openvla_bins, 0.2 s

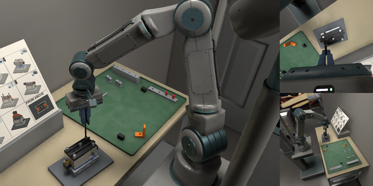R -189 93 1030, -8 78 62, -86 25 -44, 4. Base. Camera 922, 8 -78 -62

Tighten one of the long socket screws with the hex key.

128 130 130 122 180 169 0 128 128 128
